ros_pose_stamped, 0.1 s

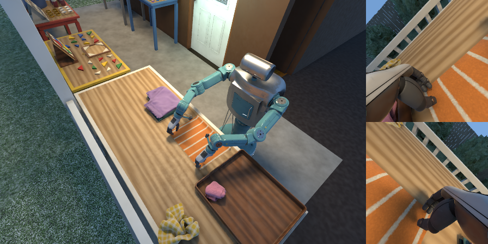R 738 -143 831, -13 0 -99, 99 -1 -13, 25, tips 15 27 124, 21 67 126, 4 67 125. L 746 168 830, -13 0 -99, -99 1 13, 23, tips 15 -28 124, 22 -65 125, 4 -67 125. Base. Camera 1242 539 1970, -41 -48 -77, -79 61 4
right_pose: {position: {x: 0.7381, y: -0.1430, z: 0.8307}, orientation: {x: -0.709, y: -0.702, z: 0.044, w: 0.046}}
right_gripper: {position: 0.0247}
right_thumb: {thumb_x: 0.0149, thumb_y: 0.0271, thumb_z: 0.1243}
right_index: {index_x: 0.0209, index_y: 0.0666, index_z: 0.1257}
right_middle: {middle_x: 0.0039, middle_y: 0.0670, middle_z: 0.1252}
left_pose: {position: {x: 0.7457, y: 0.1684, z: 0.8297}, orientation: {x: 0.701, y: -0.710, z: -0.046, w: 0.045}}
left_gripper: {position: 0.0228}
left_thumb: {thumb_x: 0.0148, thumb_y: -0.0278, thumb_z: 0.1241}
left_index: {index_x: 0.0218, index_y: -0.0645, index_z: 0.1250}
left_middle: {middle_x: 0.0037, middle_y: -0.0666, middle_z: 0.1253}
base: {forward: 0.0000, left: 0.0000, turn_left: 0.000}

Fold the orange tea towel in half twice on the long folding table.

right_pose: {position: {x: 0.7391, y: -0.1409, z: 0.8264}, orientation: {x: -0.709, y: -0.701, z: 0.052, w: 0.056}}
right_gripper: {position: 0.0261}
right_thumb: {thumb_x: 0.0151, thumb_y: 0.0264, thumb_z: 0.1246}
right_index: {index_x: 0.0206, index_y: 0.0669, index_z: 0.1257}
right_middle: {middle_x: 0.0038, middle_y: 0.0676, middle_z: 0.1257}
left_pose: {position: {x: 0.7469, y: 0.1677, z: 0.8268}, orientation: {x: 0.701, y: -0.710, z: -0.053, w: 0.052}}
left_gripper: {position: 0.0255}
left_thumb: {thumb_x: 0.0151, thumb_y: -0.0270, thumb_z: 0.1243}
left_index: {index_x: 0.0215, index_y: -0.0671, index_z: 0.1251}
left_middle: {middle_x: 0.0036, middle_y: -0.0676, middle_z: 0.1251}
base: {forward: 0.0001, left: 0.0000, turn_left: 0.000}
